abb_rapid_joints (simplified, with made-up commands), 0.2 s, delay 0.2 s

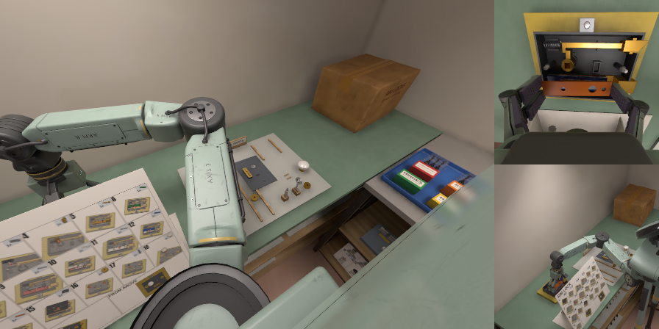R joints 26 101 -87 100 -77 87 -106, 687 235 70, 0 8 -100, 2 -100 -8, 108. Torso joints 610. Base. Head -30 48. Camera 224 -39 538, 58 -34 -74, -50 -87 0
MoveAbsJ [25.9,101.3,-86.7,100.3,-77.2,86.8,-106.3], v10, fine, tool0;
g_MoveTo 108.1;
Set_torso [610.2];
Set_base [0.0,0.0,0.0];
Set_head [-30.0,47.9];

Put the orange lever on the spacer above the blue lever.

MoveAbsJ [25.8,101.1,-86.9,100.5,-77.5,86.4,-106.0], v10, fine, tool0;
g_MoveTo 102.0;
Set_base [-0.1,0.1,0.0];
